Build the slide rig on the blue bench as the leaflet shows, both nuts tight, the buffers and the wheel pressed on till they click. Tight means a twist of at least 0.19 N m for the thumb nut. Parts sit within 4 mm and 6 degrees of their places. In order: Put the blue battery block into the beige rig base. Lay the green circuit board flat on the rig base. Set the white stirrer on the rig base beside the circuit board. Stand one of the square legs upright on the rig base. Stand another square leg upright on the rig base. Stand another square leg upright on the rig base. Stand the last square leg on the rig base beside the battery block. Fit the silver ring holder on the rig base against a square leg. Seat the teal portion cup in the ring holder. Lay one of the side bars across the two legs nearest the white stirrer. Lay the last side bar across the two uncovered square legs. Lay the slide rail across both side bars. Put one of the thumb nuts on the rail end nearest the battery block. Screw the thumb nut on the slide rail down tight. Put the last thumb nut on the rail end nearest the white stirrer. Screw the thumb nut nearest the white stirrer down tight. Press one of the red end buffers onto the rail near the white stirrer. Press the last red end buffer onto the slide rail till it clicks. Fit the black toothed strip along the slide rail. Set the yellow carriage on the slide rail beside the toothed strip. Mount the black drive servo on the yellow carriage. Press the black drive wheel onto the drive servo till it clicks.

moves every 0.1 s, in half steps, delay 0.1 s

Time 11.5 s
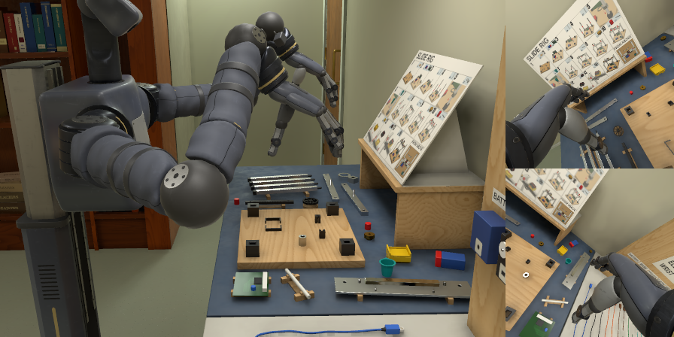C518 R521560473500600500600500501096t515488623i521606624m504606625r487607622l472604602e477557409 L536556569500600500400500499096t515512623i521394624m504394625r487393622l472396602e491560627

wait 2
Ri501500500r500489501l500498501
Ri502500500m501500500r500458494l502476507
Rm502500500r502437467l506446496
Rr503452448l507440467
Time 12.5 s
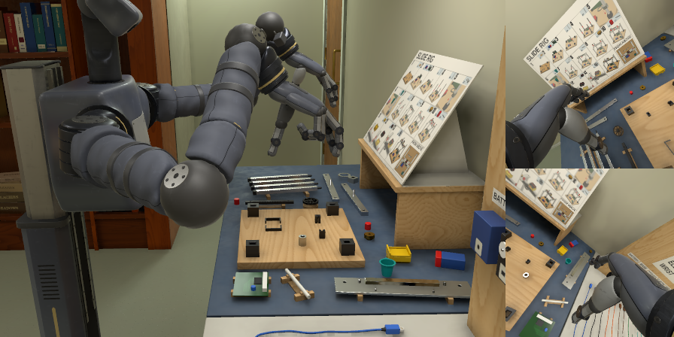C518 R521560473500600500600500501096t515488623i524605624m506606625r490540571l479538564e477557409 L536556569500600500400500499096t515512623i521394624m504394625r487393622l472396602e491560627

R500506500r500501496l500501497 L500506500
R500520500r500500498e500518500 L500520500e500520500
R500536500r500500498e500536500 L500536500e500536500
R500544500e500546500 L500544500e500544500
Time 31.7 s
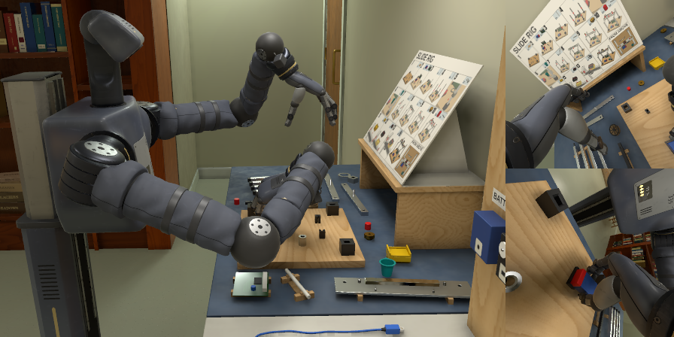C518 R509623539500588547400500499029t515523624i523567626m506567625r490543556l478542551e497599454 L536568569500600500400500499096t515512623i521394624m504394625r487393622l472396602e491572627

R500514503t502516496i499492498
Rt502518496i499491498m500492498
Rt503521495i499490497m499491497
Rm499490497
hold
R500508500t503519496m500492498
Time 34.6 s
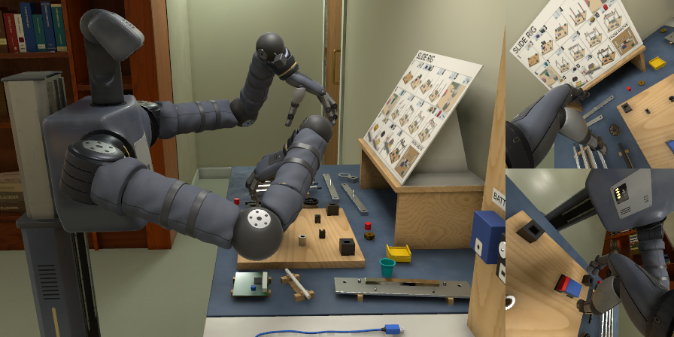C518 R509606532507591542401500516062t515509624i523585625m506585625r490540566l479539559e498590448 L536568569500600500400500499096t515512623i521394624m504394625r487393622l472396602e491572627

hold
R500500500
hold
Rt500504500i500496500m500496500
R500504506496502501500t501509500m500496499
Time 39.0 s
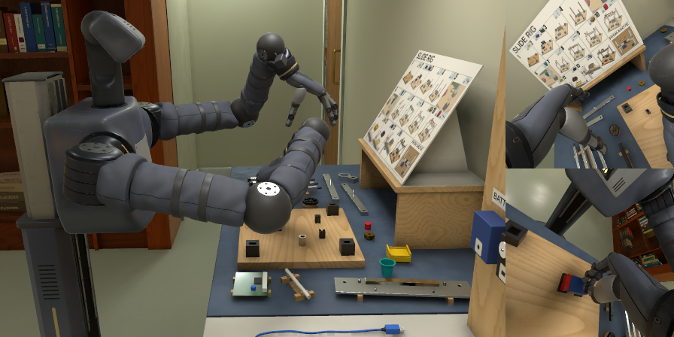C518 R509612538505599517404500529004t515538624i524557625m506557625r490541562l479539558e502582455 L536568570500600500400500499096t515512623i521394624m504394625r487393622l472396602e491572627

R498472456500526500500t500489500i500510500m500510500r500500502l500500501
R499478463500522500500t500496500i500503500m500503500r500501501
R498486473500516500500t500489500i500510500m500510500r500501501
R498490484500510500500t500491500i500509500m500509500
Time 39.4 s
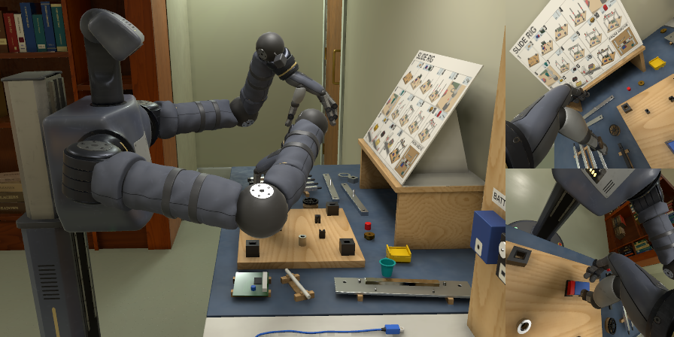C518 R509606530508598515411500546023t515528624i524566625m506566625r490540565l479539559e499580445 L536568569500600500400500499096t515512623i521394624m504394625r487393622l472396602e490572627

R497494492r500500501
hold
R500500500
Rt500499500
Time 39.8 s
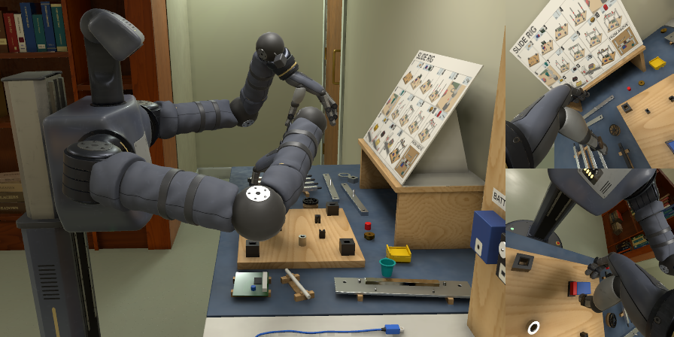C518 R508605528509598515413500549040t515519624i524575625m506575625r490540566l479539559e499580443 L536568569500600500400500499096t515512623i521394624m504394625r487393622l472396602e490572627

Rt500502500i500498500m500497500
R502502510499500501500t501507500m500498500r500500499
R502506521494500503500t500503500i500497500m500497500r499500500
R502508533492500506500t500504500i500495500m500495500r500500501
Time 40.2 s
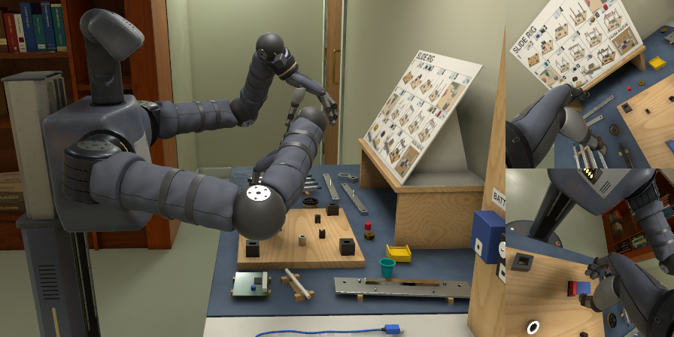C518 R508605529508599514413500549035t515523624i524573625m506573625r490540566l479539559e500579446 L536568569500600500400500499096t515512623i521394624m504394625r487393622l472396602e490572627

R502510541490500504500t500508500i500492500m500492500r500500501
R502510544490502504500t500504500i500499500m500499500r501500500
R503510545489502506500t501514496i499494498m500494498r500500497l500501498
R502510547489500506500t500504500i500495500m500495500r500500499l501500500e511488558
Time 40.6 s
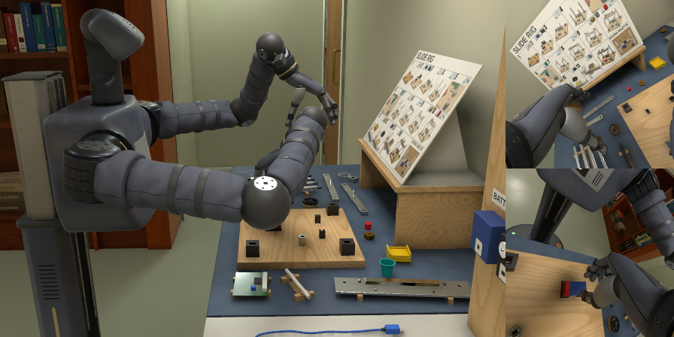C518 R509608538504600506413500549023t515529624i524567625m506567625r490540566l479539559e503578458 L536568570500600500400500499096t515512623i521394624m504394625r487393622l472396602e490572627

R499512547490500504500i500497501m500496501r500500501l500500501e509490556
R498518542494500503500t499498502i500498501m500497501e505500547
R498528534t500502500i500495500m500495500e500510534
R497534523500500500500t500504500i500494500m500495500
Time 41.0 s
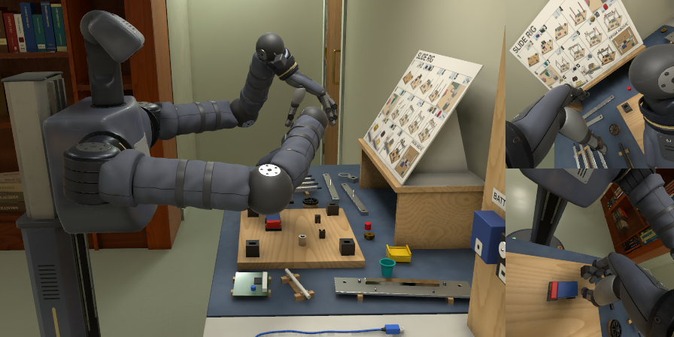C518 R509611547500600500413500549014t515533624i523562626m506561625r490540566l479539560e504578468 L536568570500600500400500499096t515512623i521394624m504394625r487393622l472396602e490572627

R497538514t500505500i500495500m500495500
R499536507i500494500m500495500
R500532503t500504500i500494500m500495500
R500524500t500504500i500494500m500495500
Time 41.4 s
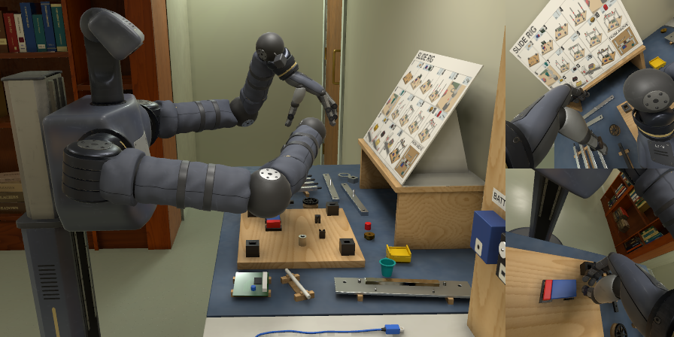C518 R508619550500600500413500549002t515538624i524555626m506555625r490540566l478539560e503582470 L536568570500600500400500499096t515512623i521394624m504394625r487393622l472396602e490572627

R500516497t500505500
Rt501509497i499494498m500495498r500500499l500500499
Rt502520492i497490496m499490495r500500497l501500497
R500500500t503527486i496486493m499487492
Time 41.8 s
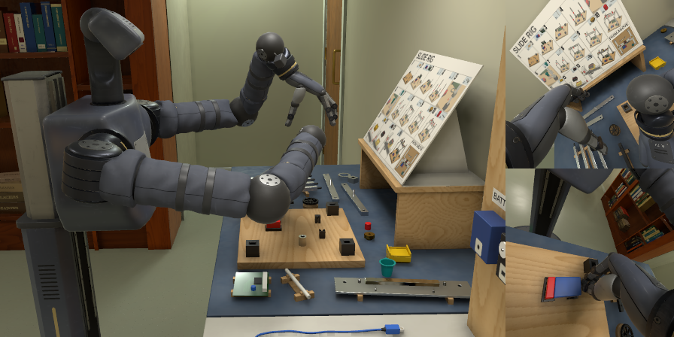C518 R508622550500600500413500549000t515543624i524550626m506550625r490540566l478539559e503583469 L536568569500600500400500499096t515512623i521394624m504394625r487393622l472396602e490572627

Rt504533481i495483491m498484490r500500497l501500497
Rt505535479i494482491m499483489r500500497l500500498
Rt505529482i494485492m500486491r500500497l500500498
R500498497i494483491r500500497l500501498
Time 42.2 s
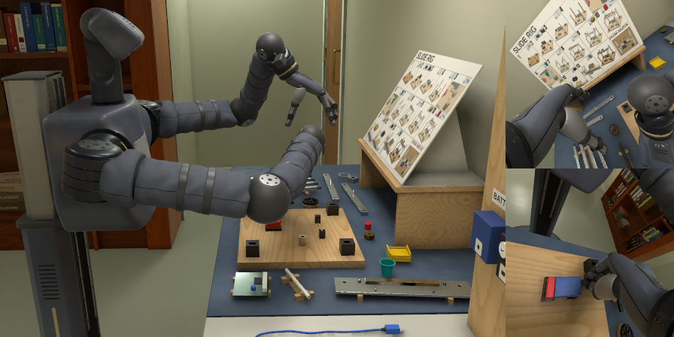C518 R508622550500600500413500549000t516551621i524549625m505546623r490540562l479539556e503583469 L536568569500600500400500499096t515512623i521394624m504394625r487393622l472396602e490572627

R501498496t503522487i496486493m499489494r500500497l501501498
R501500493r500501498l500501498
R501500493t503521488m499490494
R500500494r499501499l500501499
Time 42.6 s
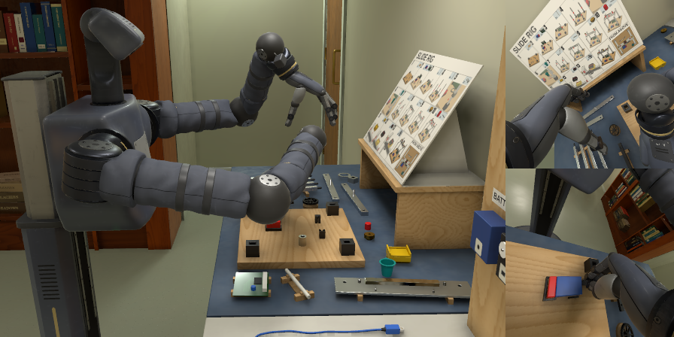C518 R509622549500600500413500549000t515551621i522549625m505546623r491541559l479540553e503584468 L536568570500600500400500499096t515512623i521394624m504394625r487393622l472396602e490572627

R500500494t504522487i496485492m499489493r499501499l500501499
R500500494i496484492
R501500496t503523487r500501499
R503504494t503523486i494487494r500501499
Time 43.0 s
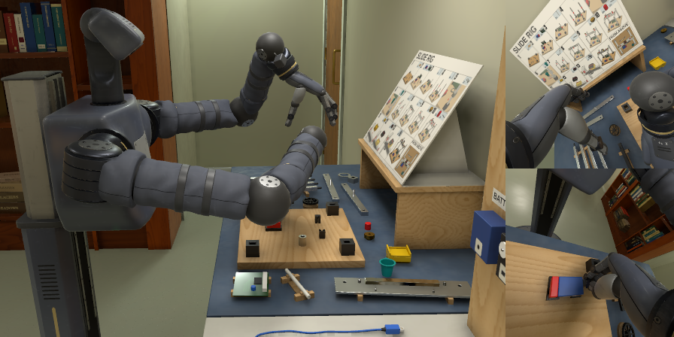C518 R509622548500600500413500549000t516552621i525547624m506546623r490542558l478541552e503584468 L536568570500600500400500499096t515512623i521394624m504394625r487393622l472396602e490572627

R501506493
Rt503521487i495487493
Rt503520488m499490494
Rt504522487i496484492m499489493
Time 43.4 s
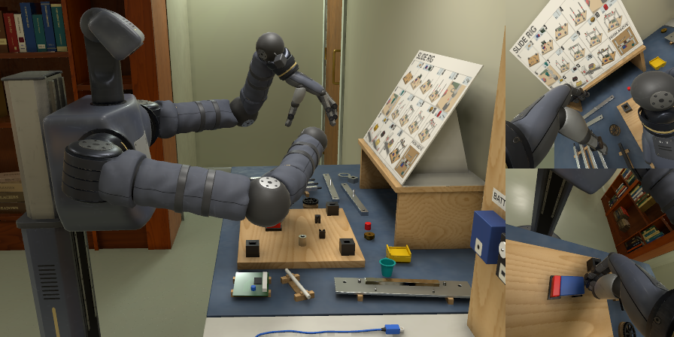C518 R509623548500600500413500549000t515552621i522549625m505546623r490542557l478541552e503584467 L536568570500600500400500499096t515512623i521394624m504394625r487393622l472396602e490572627

R500500500t505527482i496481490m499488492
Rt506526483i496482491r500501499
R500500503m499490494l500500499
R500500506
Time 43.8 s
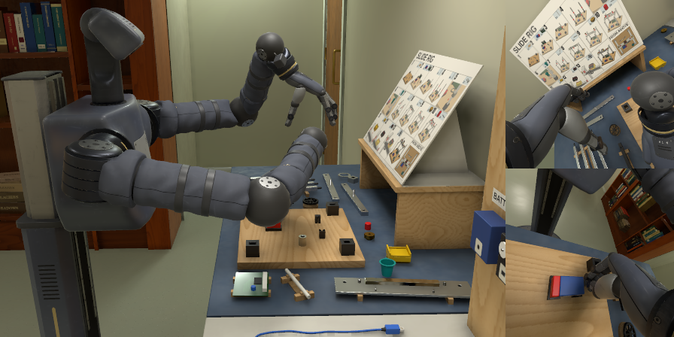C518 R509623548500600500413500549000t515553620i524548624m505543621r490543557l478541552e503584468 L536568570500600500400500499096t515512623i521394624m504394625r487393622l472396602e490572627

R502494507t505524485i495485492
R500486506t505523485m499491494
R499478504m499491495
R499476501t505524485
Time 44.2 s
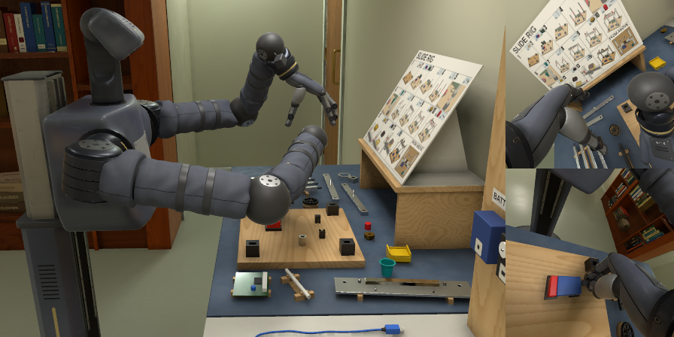C518 R509621549500600500413500549000t515553620i523548624m505543621r490543556l478541551e503583469 L536568570500600500400500499096t515512623i521394624m504394625r487393622l472396602e490572627

R499476499i495484492e504482499
R500478497t504523486i495485493
R501478493t504521487i495486493m499492495
R500480489t503518489i495488494m499493496l500500501
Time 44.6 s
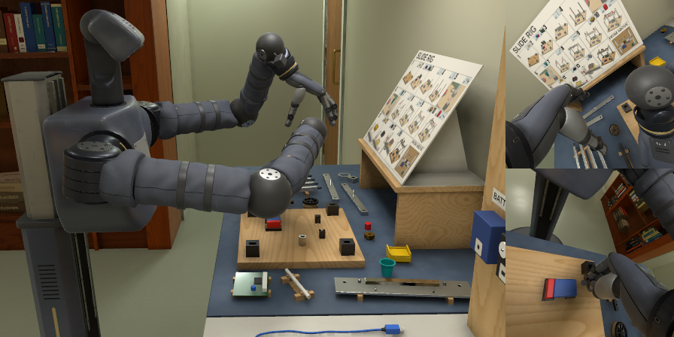C518 R509616549501600500413500549000t515553620i524547624m505543621r490543556l478541551e504580468 L536568569500600500400500499096t515512623i521394624m504394625r487393622l472396602e491572627

R498484487t503518490i495489495m499494497r500500501
R500486489t503519489i494491495m499493496
R501490490t502515492i495492496m499495497
R501492493r500499501l501499501
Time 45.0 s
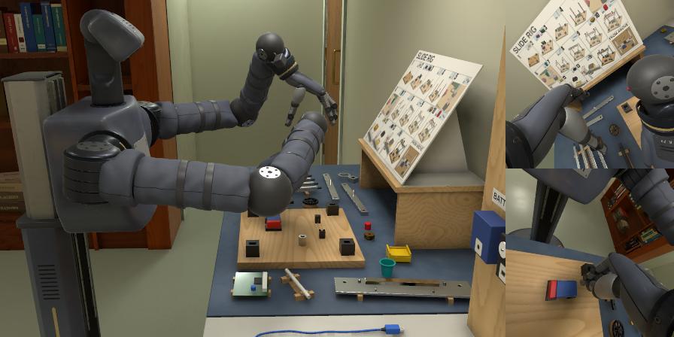C518 R509612546500600500413500549000t515553620i523548625m506543621r490543557l478541552e504578466 L536568569500600500400500499096t515512623i521394624m504394625r487393622l472396602e491572627

Rt504523487i496485493m499492496
Rt503521487i494487493m499492495l501500500
Rt503518490i495488494m499493496r500500499
Rm499495497
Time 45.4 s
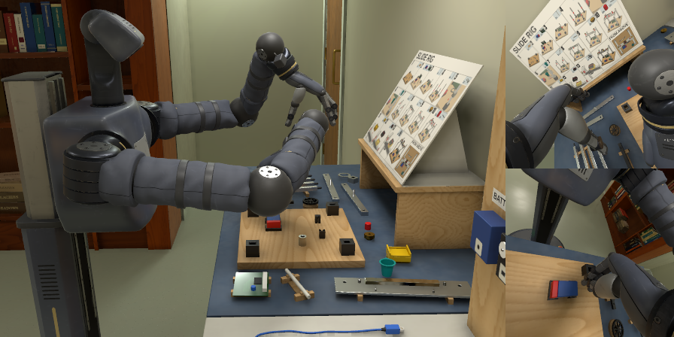C518 R509611546500600500413500549000t515554620i523547624m505542620r490542558l479541552e504578466 L536568570500600500400500499096t515512623i521394624m504394625r487393622l472396602e491572627

Rt504519489i496488494m499494497
Rt503515492i496490495m499496498
Rt502513493i496491496m499497499r500500501
Rt502512493l500500501
Rt503516491i497488494m499496498
